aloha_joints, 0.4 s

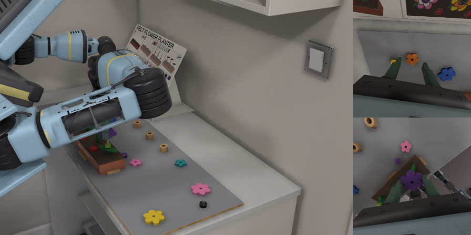R joints 137 29 -100 114 -77 82 -57, 433 -86 129, 0 0 -100, -64 -77 0, 52. L joints 120 28 -96 52 94 -85 3, 673 285 50, 0 0 -100, -35 -94 0, 54. Torso joints 357. Base. Camera -214 -1161 784, 59 68 -44, 76 -65 1
[2.100, 0.485, -1.679, 0.902, 1.637, -1.482, 0.053, 0.49, 2.400, 0.500, -1.750, 1.987, -1.345, 1.437, -0.997, 0.47, 0.357, 0.000, 0.000, 0.000]

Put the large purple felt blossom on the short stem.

[2.100, 0.485, -1.679, 0.902, 1.637, -1.481, 0.053, 0.49, 2.393, 0.496, -1.753, 1.984, -1.352, 1.434, -0.998, 0.43, 0.357, 0.000, 0.000, 0.000]
